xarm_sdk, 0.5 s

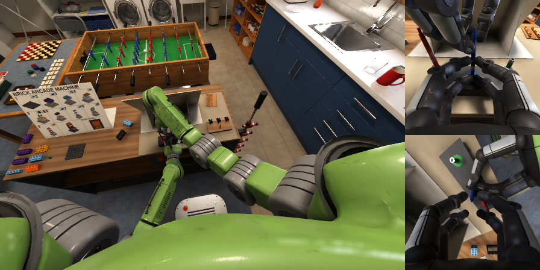R 533 117 886, 0 0 -100, -86 51 0, 14, tips 19 -15 146, 18 16 147, -18 15 147, -18 -15 147. L 511 104 830, 94 2 -34, 2 -100 0, 4, tips 19 10 146, 18 -9 146, -18 -5 146, -18 8 146. Base. Camera 98 -9 1549, 49 -8 -87, -16 -99 0
right.set_servo_cartesian([533.5, 117.4, 886.1, 180.0, -0.1, -120.9])
right.set_gripper_position(97)
right.move_thumb(18.5, -14.9, 146.1)
right.move_index(18.4, 15.5, 146.8)
right.move_middle(-18.4, 14.8, 146.8)
right.move_ring(-18.4, -15.1, 146.7)
left.set_servo_cartesian([511.4, 103.5, 830.5, -179.4, -70.4, 0.8])
left.set_gripper_position(25)
left.move_thumb(18.7, 10.3, 146.0)
left.move_index(18.4, -9.4, 146.3)
left.move_middle(-18.4, -4.8, 146.3)
left.move_ring(-18.4, 7.6, 146.3)
base.move(0.0, 0.0, 0.0)

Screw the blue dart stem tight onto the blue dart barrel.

right.set_servo_cartesian([513.8, 115.8, 886.6, 180.0, 0.0, -52.3])
right.set_gripper_position(100)
right.move_thumb(18.5, -15.6, 146.6)
right.move_index(18.4, 16.3, 146.7)
right.move_middle(-18.4, 15.0, 146.9)
right.move_ring(-18.4, -14.4, 146.9)
left.set_servo_cartesian([511.4, 103.4, 830.5, -179.3, -70.4, 0.8])
left.set_gripper_position(0)
left.move_thumb(18.7, 6.7, 144.4)
left.move_index(18.4, -3.4, 143.8)
left.move_middle(-18.4, 1.1, 143.8)
left.move_ring(-18.4, 2.1, 144.0)
base.move(0.0, 0.1, 0.0)
